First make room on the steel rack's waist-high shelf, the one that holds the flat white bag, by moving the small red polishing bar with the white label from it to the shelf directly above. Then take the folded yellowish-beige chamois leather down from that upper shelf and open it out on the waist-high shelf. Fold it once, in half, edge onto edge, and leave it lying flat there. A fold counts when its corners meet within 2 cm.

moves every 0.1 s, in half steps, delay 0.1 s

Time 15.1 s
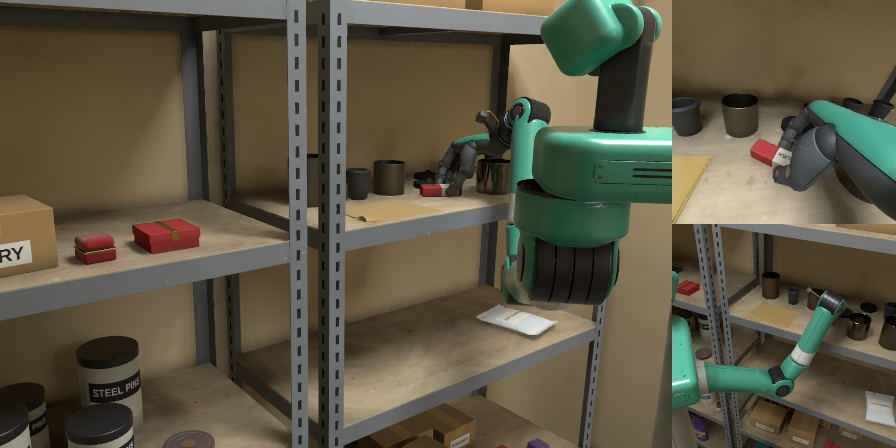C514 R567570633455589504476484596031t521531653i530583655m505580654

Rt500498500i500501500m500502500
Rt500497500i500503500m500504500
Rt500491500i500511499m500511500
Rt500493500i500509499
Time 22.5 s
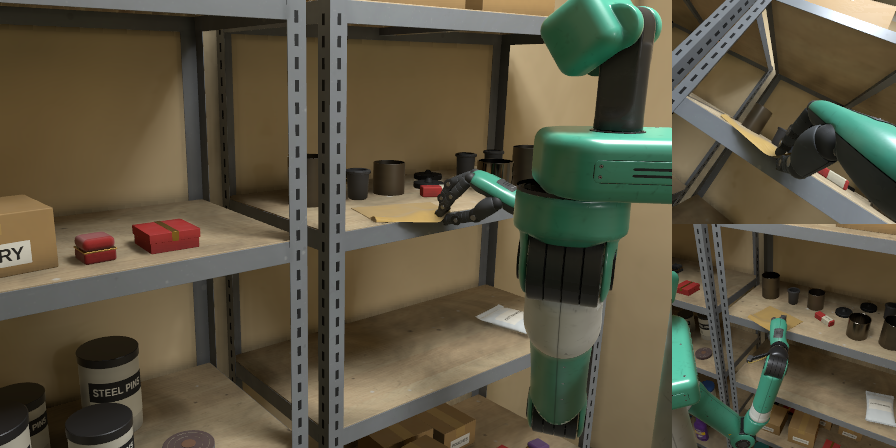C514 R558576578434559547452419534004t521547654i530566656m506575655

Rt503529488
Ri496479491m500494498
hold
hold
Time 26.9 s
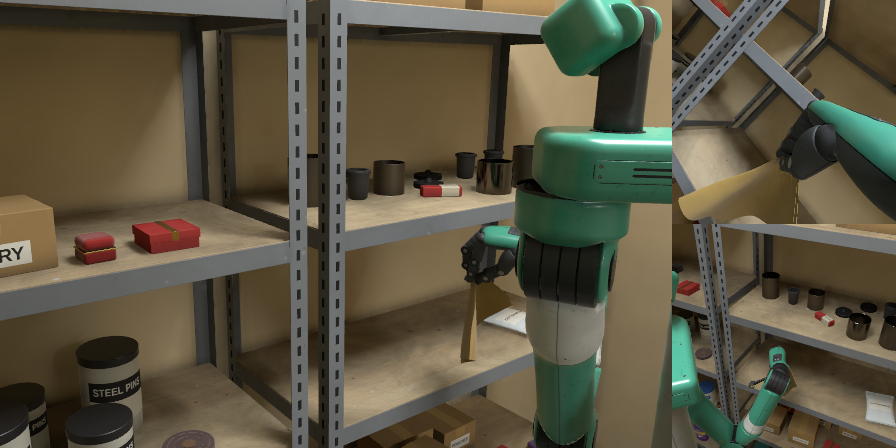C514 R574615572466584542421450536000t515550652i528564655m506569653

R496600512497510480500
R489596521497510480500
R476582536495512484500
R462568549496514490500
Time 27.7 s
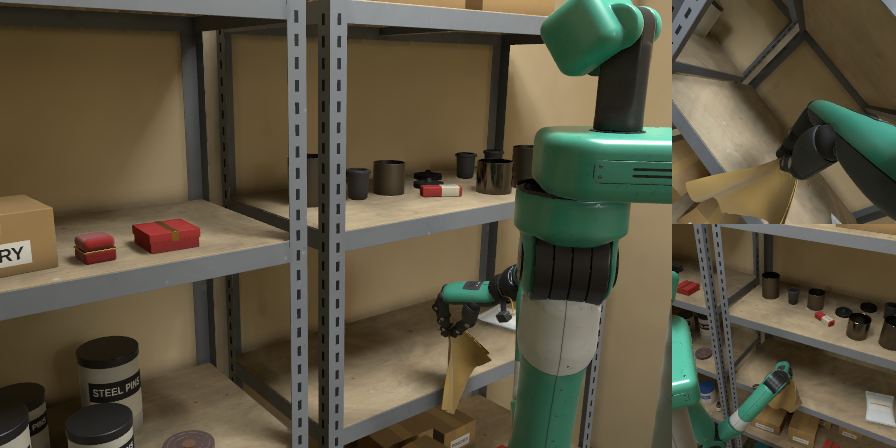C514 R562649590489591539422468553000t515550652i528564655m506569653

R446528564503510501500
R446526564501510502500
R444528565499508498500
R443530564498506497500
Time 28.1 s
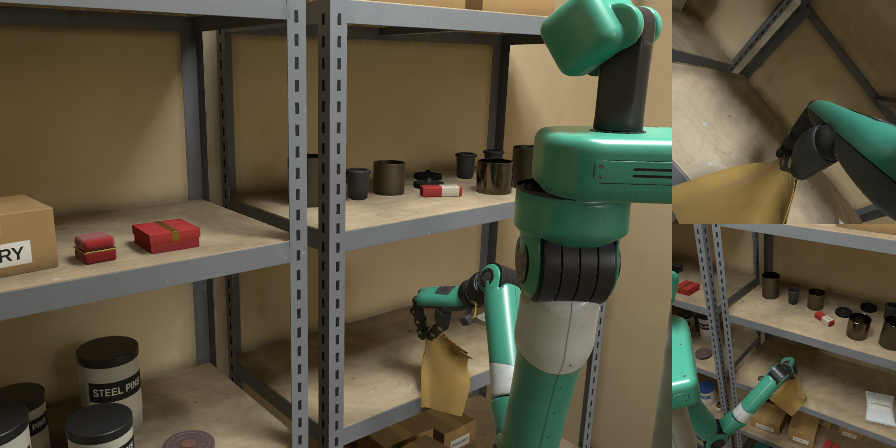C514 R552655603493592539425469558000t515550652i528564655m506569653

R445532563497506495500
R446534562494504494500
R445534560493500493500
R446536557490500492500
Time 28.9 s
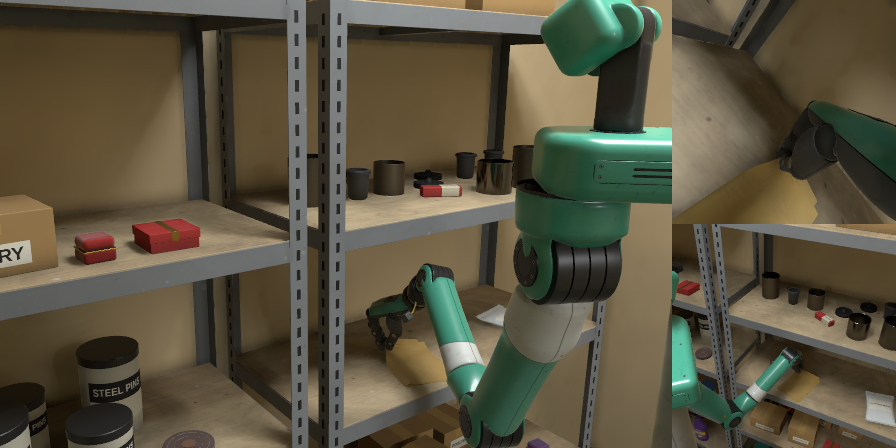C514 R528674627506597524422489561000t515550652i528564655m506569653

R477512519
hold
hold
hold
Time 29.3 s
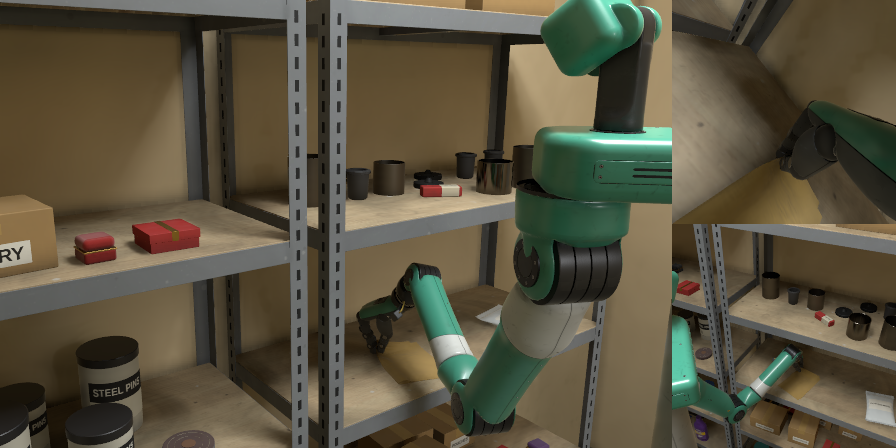C514 R526676629506597522421491561000t515550652i528564655m506569653

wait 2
Rt508523491i501481492m500496498
Rt507509497i502494498m500502500
Rt507493500i503509499m500508501
Rt507487501i503515499m500509501
Rt506484502i501511498m500508502
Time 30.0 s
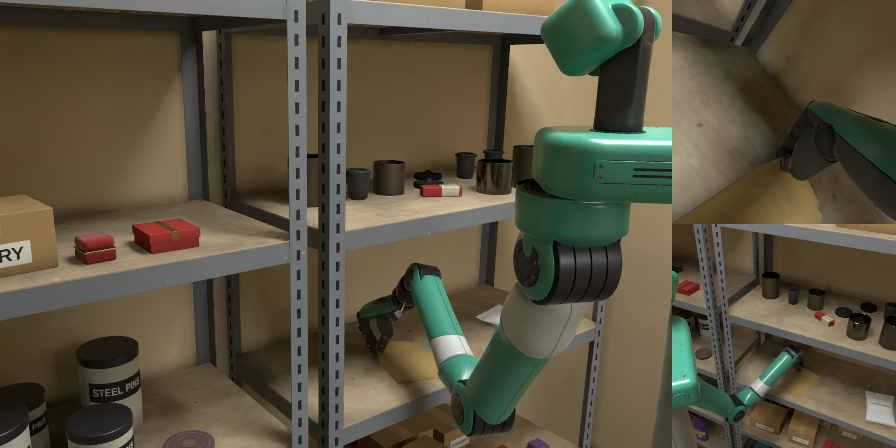C514 R526676629506597522421491561000t516550652i529566656m506572653

Rt502489501i500511500m500504501
Rt500497500i500504500m500501500
Ri500502501
R501486502t499496500i500504501m500505500
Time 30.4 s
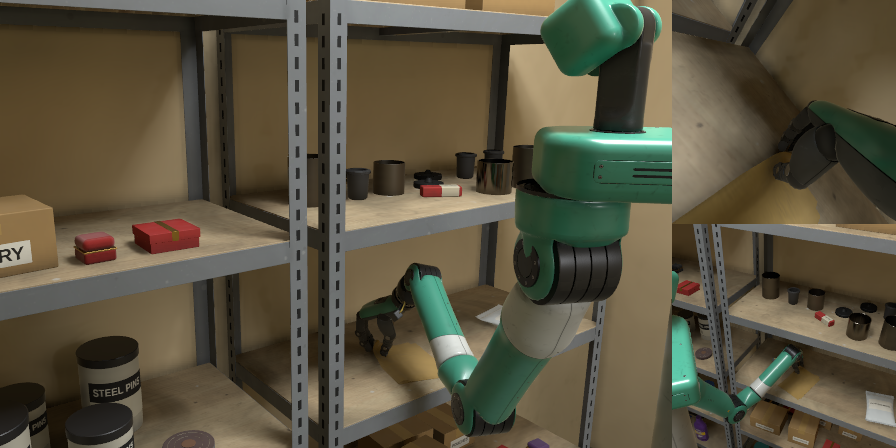C514 R526676629506597522421491561024t522536653i530580654m506579654

R501462502t500495500i500505500m500506500
R504450500498504501500
R512454497498512504500
R524466497496522505500
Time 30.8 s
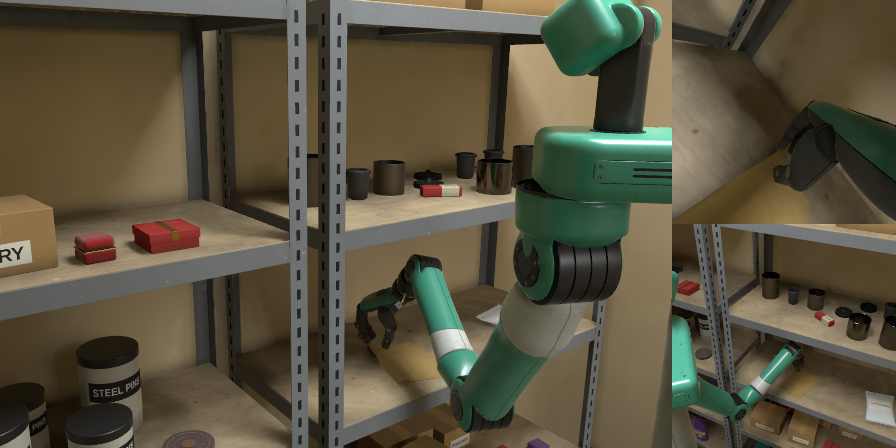C514 R526668629506598521423491563034t521531653i530585654m506585654

R531480497497528507500
R533488496495532508500
R535490495495534508500
R535488495497534507500
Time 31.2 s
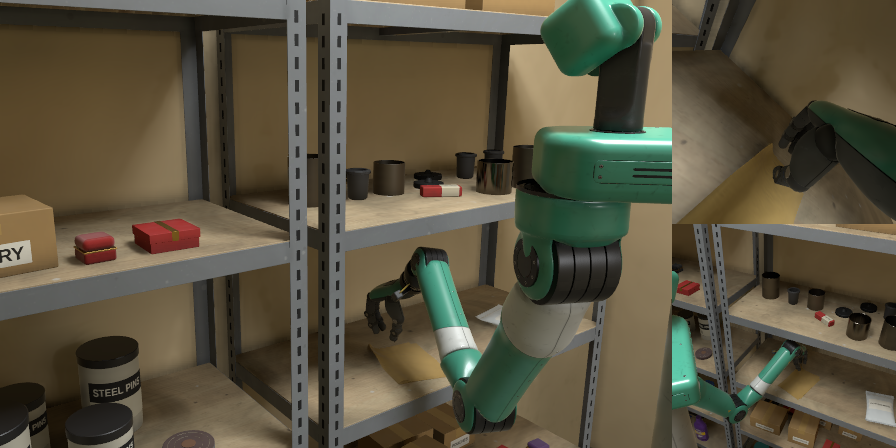C514 R533664628505598517439489579034t521531653i530585654m506585654

R535490495497534507500
R535490495496534509500
R535490495496532509500
R535490495497532507500
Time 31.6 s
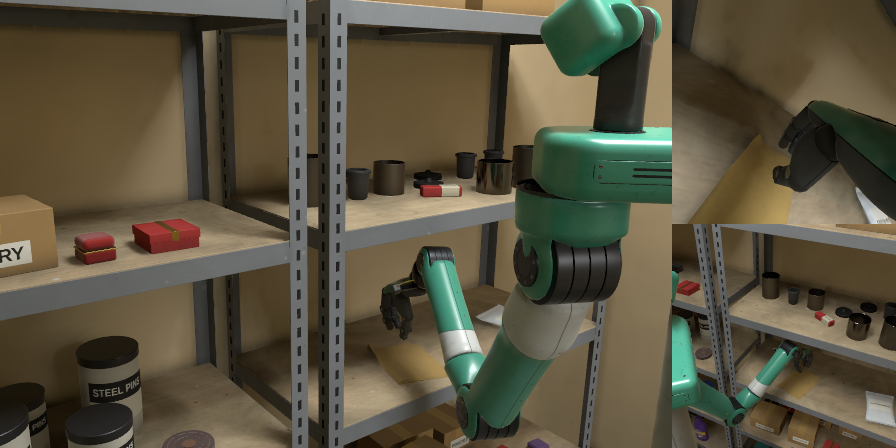C514 R541661627502599514463488592034t521531653i530585654m506585654

R535490495497532507500
R530490495496528505500
R524492497496522505500
R513494499499514503500
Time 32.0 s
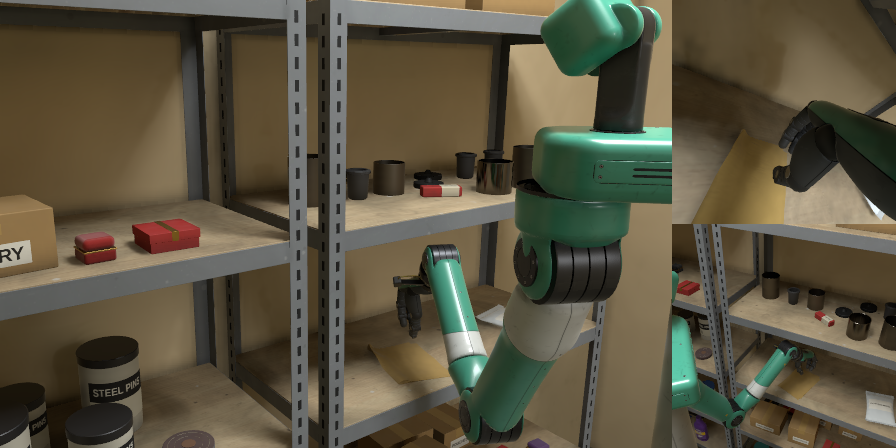C514 R548659625499599511485489598034t521531653i530585654m506585654

R506498499500506500500
hold
hold
R498506497497508499500
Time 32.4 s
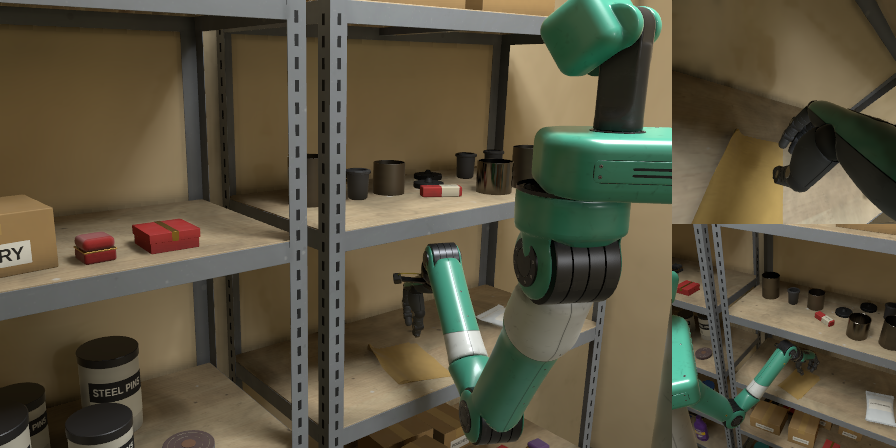C514 R549659625499599511489489599034t521531653i530585654m506585654

R494512494496518500500
R493516493496526500500
R492520491496530500500
R489522490496532500500
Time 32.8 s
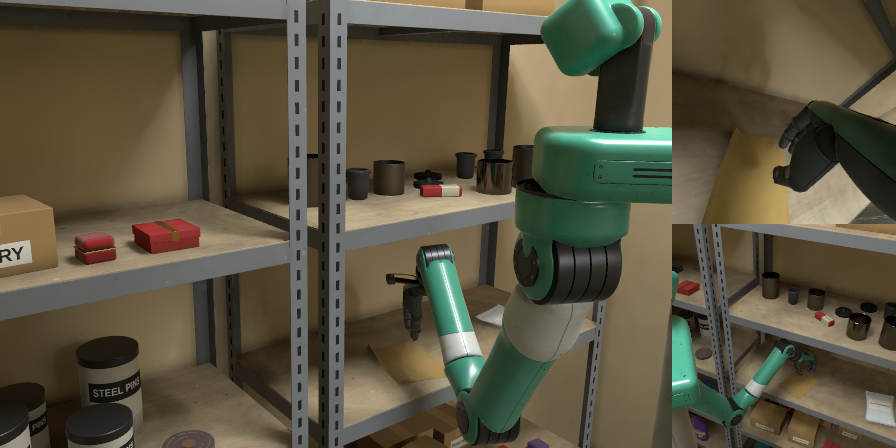C514 R548662624500600508505492600034t521531653i530585654m506585654

R489522490496534500500
R492522491496534500500
R492522491493532500500
R492522491493528500500
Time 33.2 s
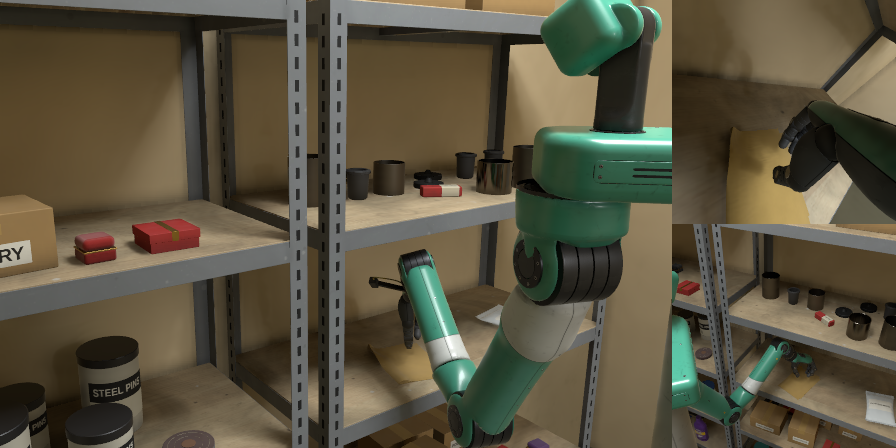C514 R546667621500600504530496595034t521531653i530585654m506585654

R493524493496524500500
R495534496498514501500
R499542498
R501536497
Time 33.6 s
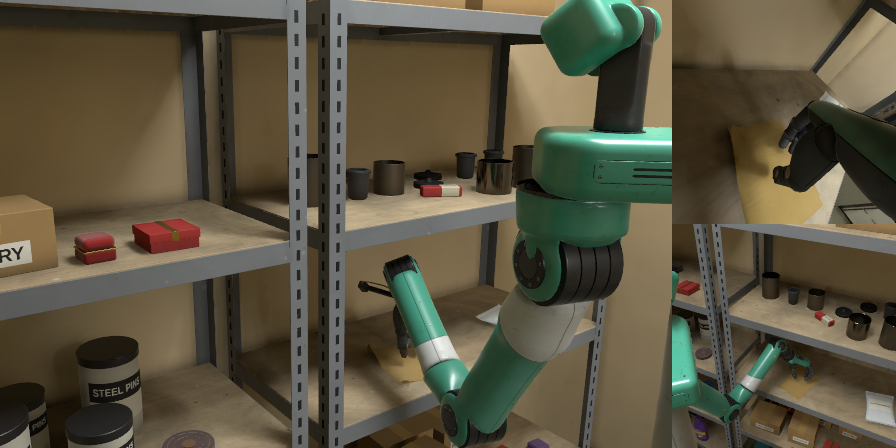C514 R545672620500600501543499590034t521531653i530585654m506585654

R500526500500498500500
R497514502500490500500
R495506503500480500500
R493506504500472500500
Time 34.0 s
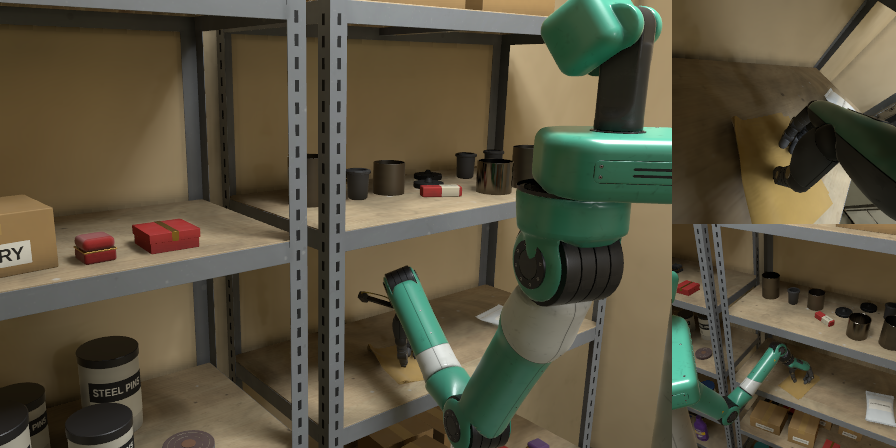C514 R544678620500600501541499591034t521531653i530585654m506585654

R494506506500466500500
R493506507502462499500
R493506507502462499500t501501501
R492506505500462500500
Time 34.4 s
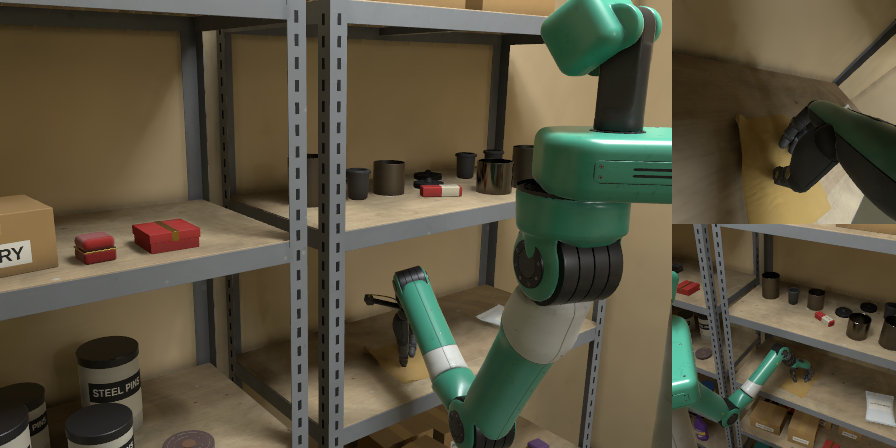C514 R543678622500600501514499599035t521530653i530585654m506585654

R493506507501462502500
R493506507501462502500t501502500
R493508507501464502500
R493508507503464501500
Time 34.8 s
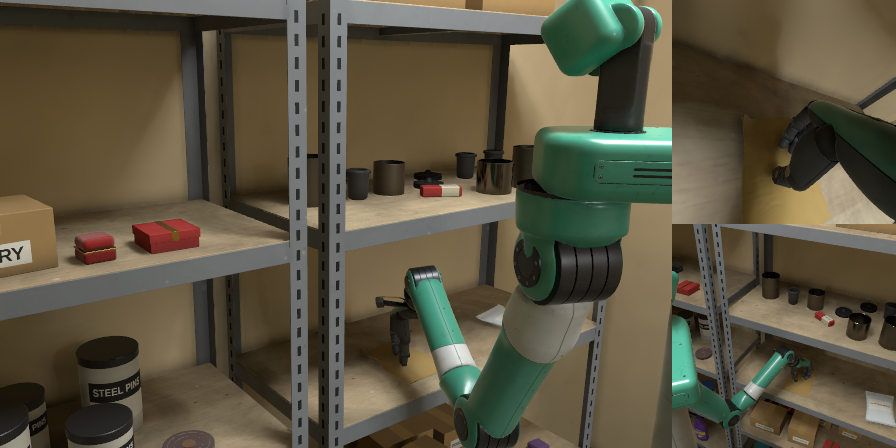C514 R541677623500600500486500599036t521529654i530585654m506585654

R493506507502462499500t500503499
R493508507500462500500
R493506507501462502500
R494506506501462502500
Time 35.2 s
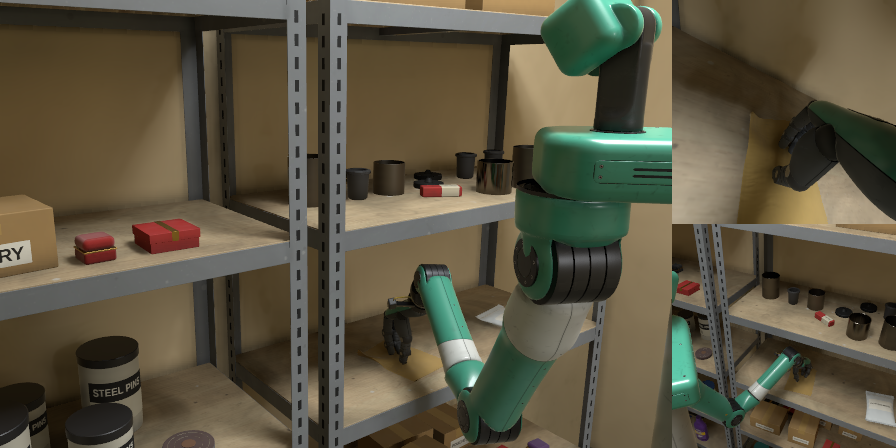C514 R539678625500600500459500591034t522531653i530585654m506585654

R493506507501462502500i500501501
R493506507501462502500
R492506505500462500500
R492506505500462500500
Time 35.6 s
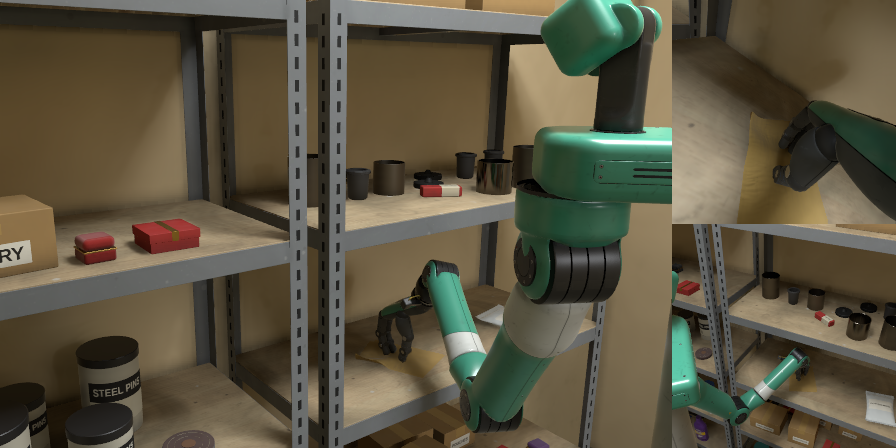C514 R537678626500600501435499576033t522532653i530585655m506585654

R492506505500462500500t499500500
R494506506498462501500
R493506507498462501500
R493506507500462500500t499499500i501502500
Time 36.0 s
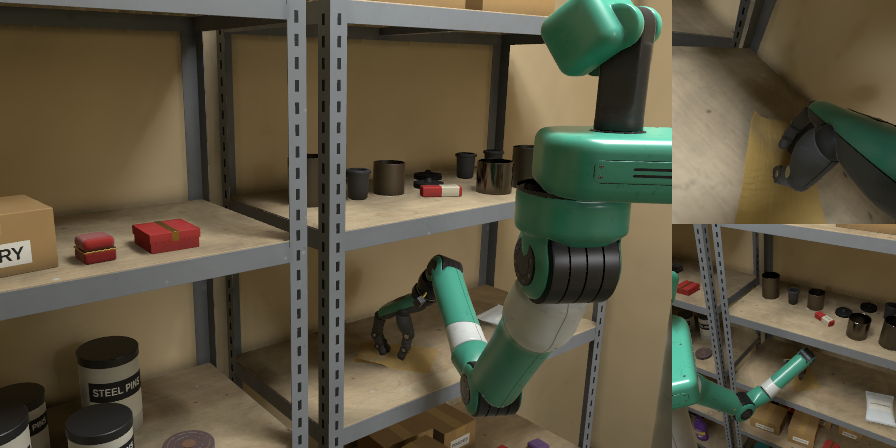C514 R536678628499600501416499555033t522532653i530584655m506585654

R492506505500462500500i501503500
R492506505500462500500
R493506507500462500500
R493506507500462500500t499500501i500502501
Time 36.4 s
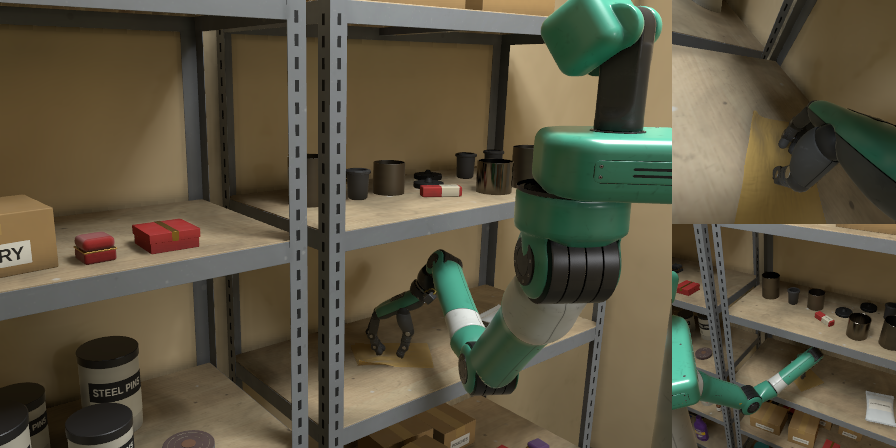C514 R534678629499600501404499530034t521531653i530585654m506585654

R492506505498464501500
R493506504498472501500
R495506503500478500500
Rt499500500
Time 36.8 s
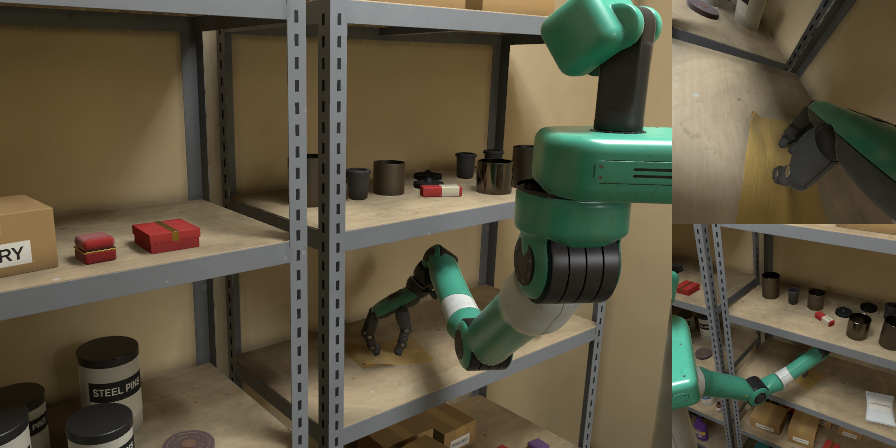C514 R533677630499600500400499507035t521531654i530586655m506585654

hold
Ri499500500
Rt499500499
R500506500500496500500
R501506497500488500500
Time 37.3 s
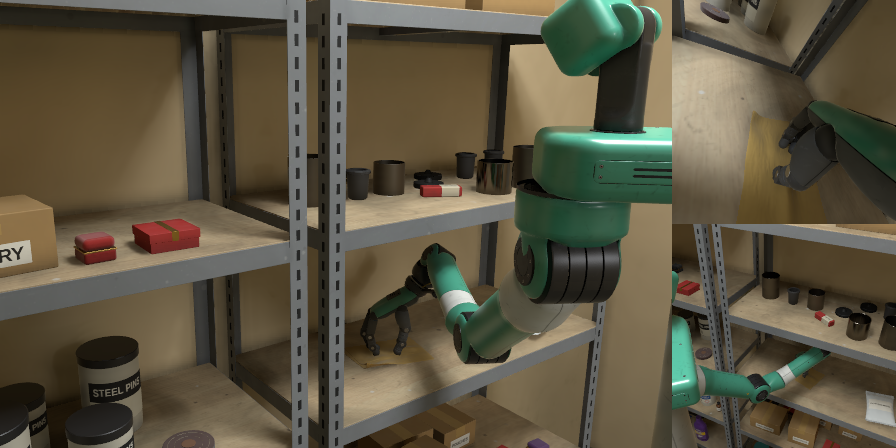C514 R532678631500600500400500503035t521531653i529586655m506585654

R501506494501478502500
R503506493500470500500
R505506492500466500500i501500500
R503506493500470500500
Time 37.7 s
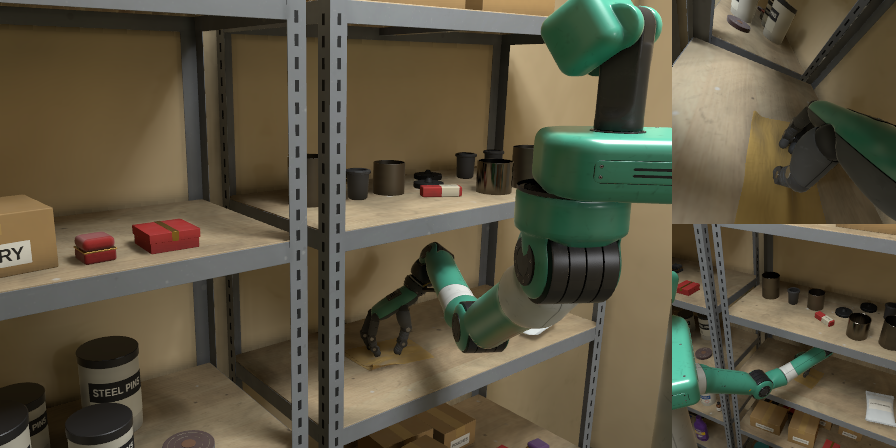C514 R533678630499600500402499482034t521531653i529586655m506585654

R503502493499476498500
R502480496
R502458499500498500500
R503452505501510502500t501499500
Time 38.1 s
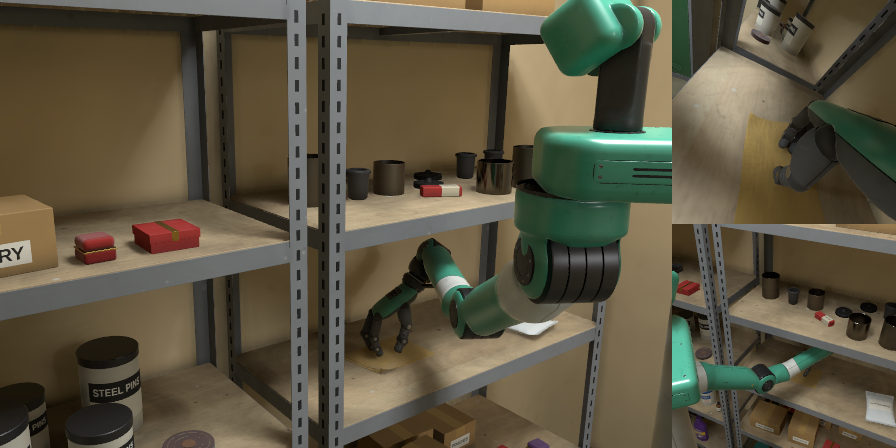C514 R533673629499600500404499473034t521531653i530585655m506585654

R508466509499520503500
R512478511500528504500
R511486514501532506500
R512488516501534506500
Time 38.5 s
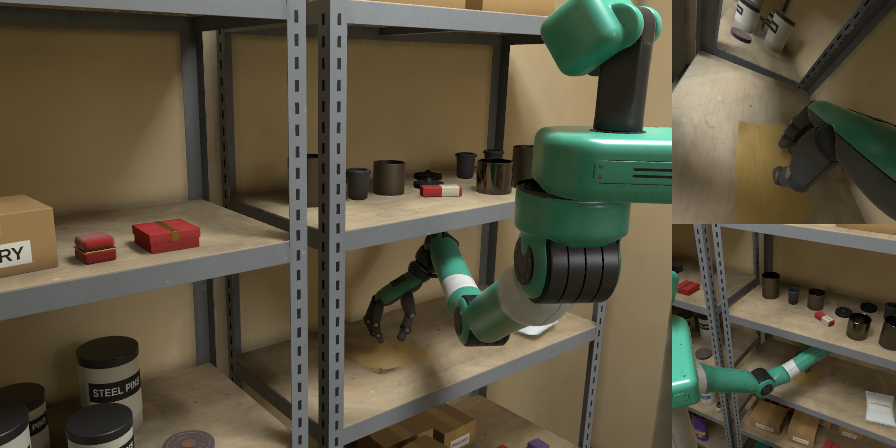C514 R535667631496600501400496492035t521530653i530586655m506585654

R514488515500534504500
R514488515500534504500
R514490515500536504500
R513490513503536505500
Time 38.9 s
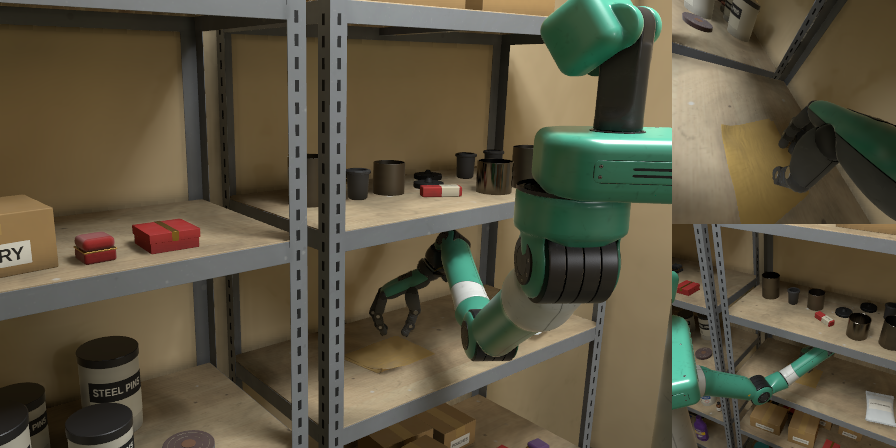C514 R538665635493600502402493519035t522530653i530586655m506585654

R513488513503534505500
R513490513500534504500
R512490516500534504500
R511490514503532505500
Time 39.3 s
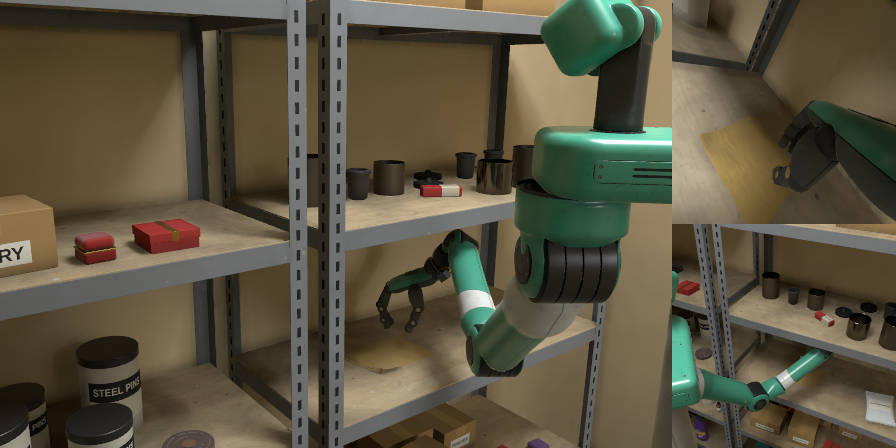C514 R541663638491599505410490541035t522530653i530586655m506585654

R513490513502530503500
R511492510502526503500
R507492507502520503500
R502496503
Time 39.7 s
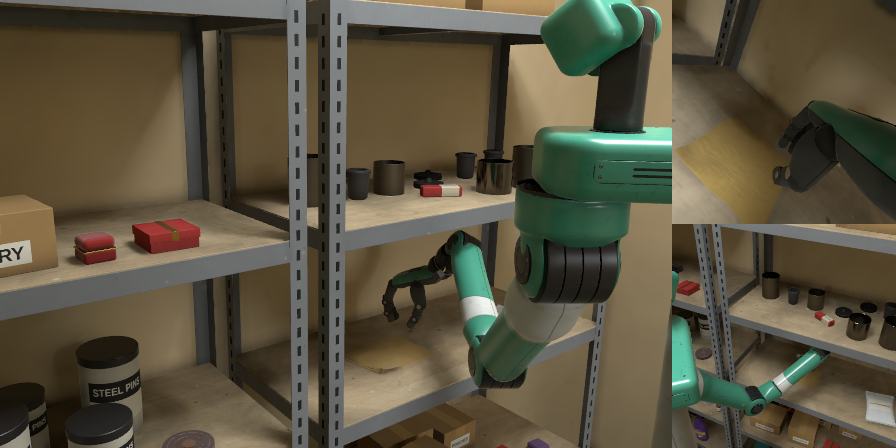C514 R543661641489599509422486561035t522530653i530586655m506585654

R501498502500502500500
hold
hold
R481510500498508497500t500502500i500498499m500499500
R460520496494514494500i500497499
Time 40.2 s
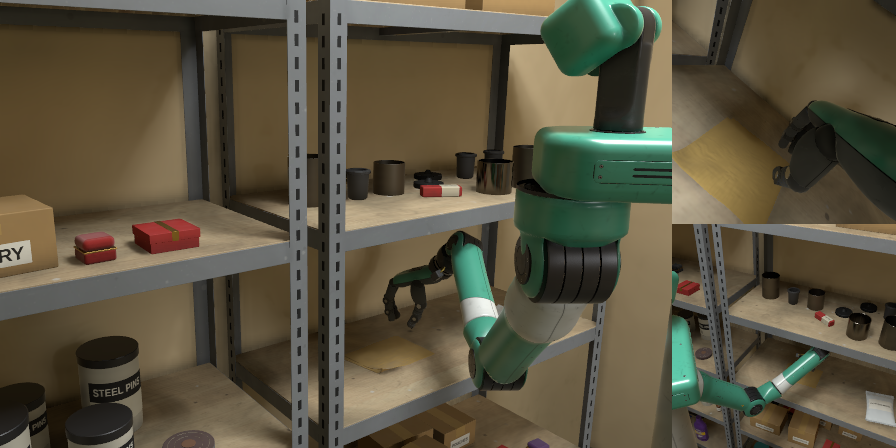C514 R543661641489599509423486562035t522530653i530585655m506585654

R442530494492520491500t500506499i500495499m500498499
R437534494491522489500t500500501i500501500m499500500
R445538494492520491500t500504500i500498500m500498500
R459538495496514493500t500498501i500502501m500500501
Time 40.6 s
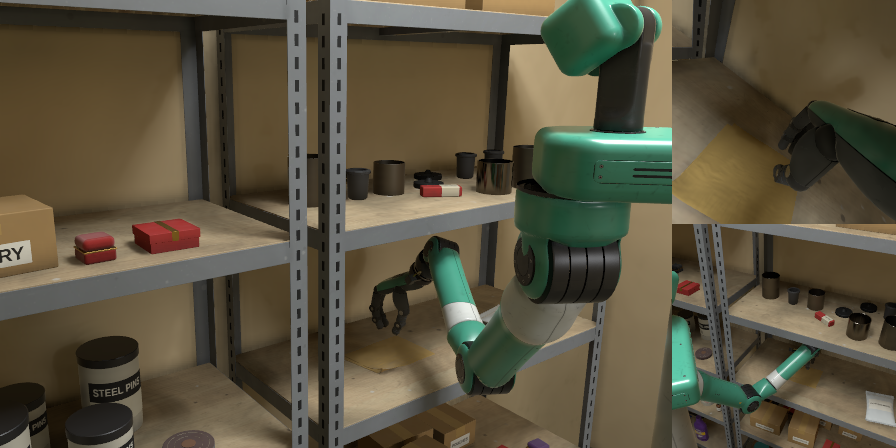C514 R531668640497600503433496574030t522533653i530583654m506584654

R479538497498508497500
R494538499
R500530500
R500522500t500501500i500499500
